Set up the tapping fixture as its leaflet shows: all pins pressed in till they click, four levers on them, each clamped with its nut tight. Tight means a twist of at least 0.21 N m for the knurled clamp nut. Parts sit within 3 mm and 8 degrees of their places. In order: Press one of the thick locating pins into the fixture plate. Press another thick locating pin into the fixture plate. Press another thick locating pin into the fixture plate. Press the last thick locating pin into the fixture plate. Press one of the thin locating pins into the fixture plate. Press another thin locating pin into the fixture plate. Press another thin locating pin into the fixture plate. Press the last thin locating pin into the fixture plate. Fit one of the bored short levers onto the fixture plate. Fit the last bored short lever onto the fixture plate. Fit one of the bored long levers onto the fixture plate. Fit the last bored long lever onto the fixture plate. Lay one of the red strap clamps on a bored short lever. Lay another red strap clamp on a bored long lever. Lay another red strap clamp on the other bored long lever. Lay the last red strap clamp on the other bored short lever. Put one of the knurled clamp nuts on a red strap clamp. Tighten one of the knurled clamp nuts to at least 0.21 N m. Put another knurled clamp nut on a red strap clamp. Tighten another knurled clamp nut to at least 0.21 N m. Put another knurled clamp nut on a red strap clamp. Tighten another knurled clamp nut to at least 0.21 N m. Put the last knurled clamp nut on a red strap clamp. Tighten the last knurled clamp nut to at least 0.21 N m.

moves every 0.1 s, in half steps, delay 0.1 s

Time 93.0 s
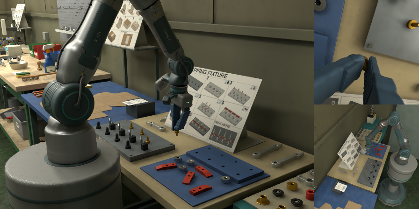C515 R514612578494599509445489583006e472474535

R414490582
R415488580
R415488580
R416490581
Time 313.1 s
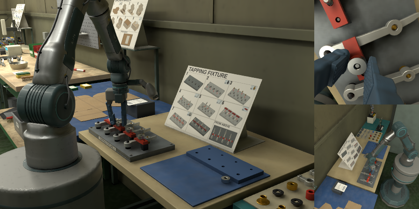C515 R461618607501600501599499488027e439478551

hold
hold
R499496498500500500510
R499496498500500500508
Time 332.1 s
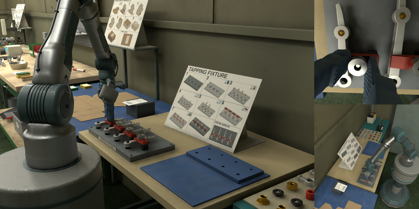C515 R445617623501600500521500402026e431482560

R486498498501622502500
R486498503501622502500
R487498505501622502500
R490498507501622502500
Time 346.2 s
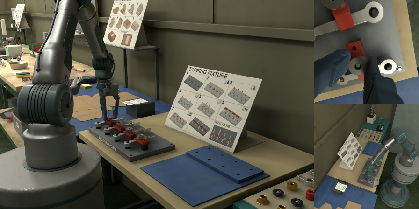C515 R441617627500600499401500513026e429484562

R508498507502622499500
R512498505502622499500
R513498503501624497500
R513498500501624497500
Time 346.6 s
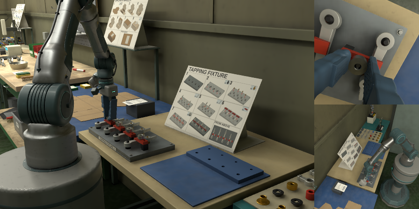C515 R443617629499600499448500585026e431485563

R514498497499622498500
R514498493499622498500
R513498491499622498500
R512498487499624498500
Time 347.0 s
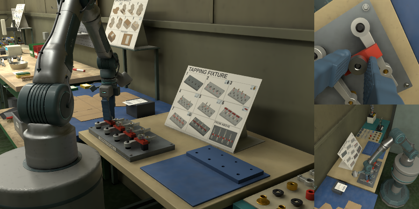C515 R446617630499600500534500594026e432485563

R510498484497624499500
R507498483497622499500
R504498482497614499510
R502498486497572499509
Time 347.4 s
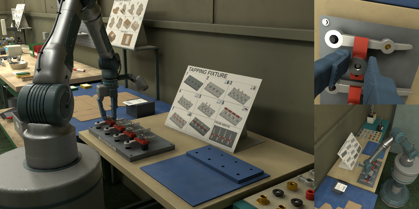C515 R448617627500600501598500521026e433484562

R500498491497526499500
hold
hold
hold
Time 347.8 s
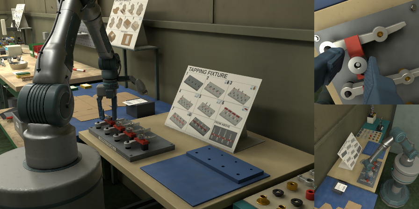C515 R448618626500600500600500499035e433484562

R499496498
hold
hold
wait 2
R502494504501452502500
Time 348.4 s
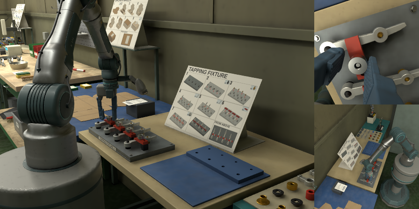C515 R448618626500600500600500500035e433484562

R501492511501404502500
R498494514500382500500
R493496513502380499500
R488498508500380500500
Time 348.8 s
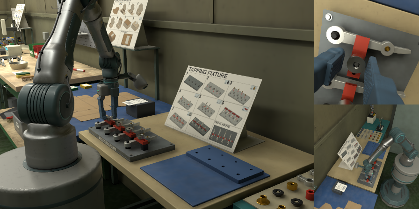C515 R448617629500600499579500561035e433485563

R485496506501380502500
R483498502501380502500
R484498499503380501500
R484496495501382502500
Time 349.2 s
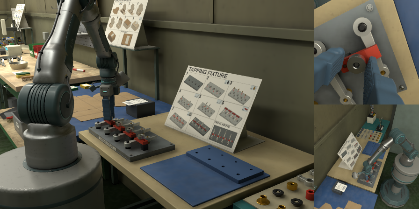C515 R445617630500600499503501600035e431485564

R485496492501382502500
R486498489501380502500
R488498486501380502500
R491496482500382500500
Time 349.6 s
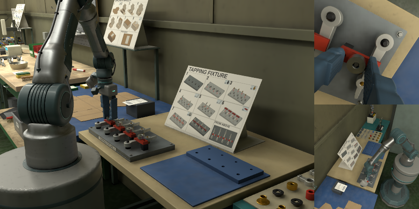C515 R442617629500600500425500566035e430485563

R493496481500382500500
R496496479500380500500
R501498479498380501500
R506498481498380501500
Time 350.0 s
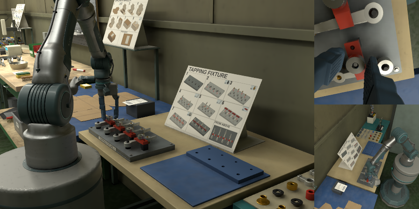C515 R441617626501600501401501485035e429483561

R508498485498380501500
R511496486500382500500
R513496486500382500500
R515498490500380500500
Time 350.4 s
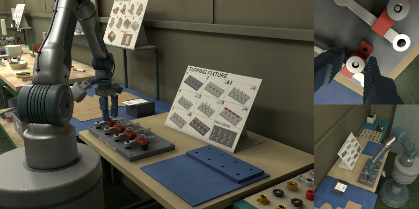C515 R442617623500600501448501415035e430482559

R517498494500380500500
R516500501500380500500
R513502504499388498465
R508502503499430498500
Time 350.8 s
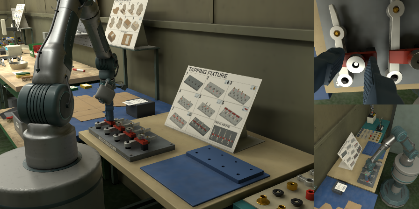C515 R446617623499600501532501405035e432482559

R502498499499474498500
R500496496
hold
hold
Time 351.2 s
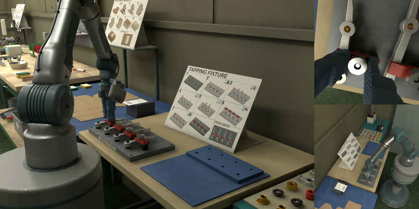C515 R446618624500600500551500414027e432483560

R495496494502550499500
R489496492502598499500
R486496494500620500500
R485496497499620503500
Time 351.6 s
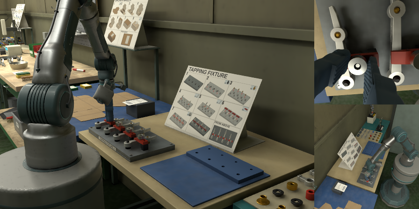C515 R445618623502600500509500400027e431482560

R487496500502622504500
R487496502503620501500
R489496505503620501500
R490496507501620502500
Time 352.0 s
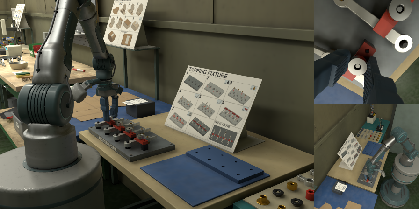C515 R442618624501600500430500429026e430483560

R494496510503622501500
R497496511502620499500
R501496511502620499500
R504496512502620499500
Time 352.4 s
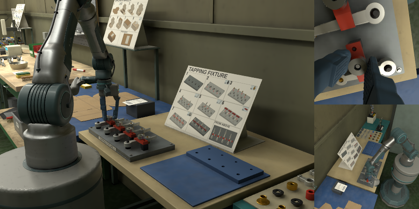C515 R441618627500600499400500509026e430484562

R507496510502620499500
R509496509502618499500
R512496505501618497500
R515496503501620497500
